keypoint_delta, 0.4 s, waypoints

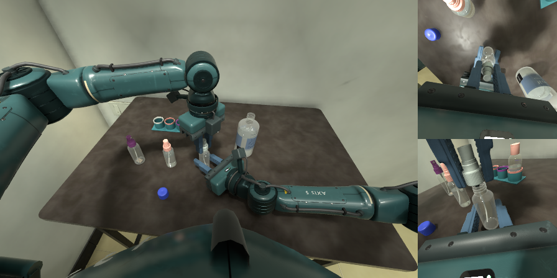R -20 408 319, -68 21 70, 71 0 70, 31. L -15 339 311, 0 100 0, 70 0 71, 22. Base. Head 5 45. Camera 443, 0 71 71, 100 0 0

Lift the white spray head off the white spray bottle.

R500500500521500522476500478 L500472500484501484515501516
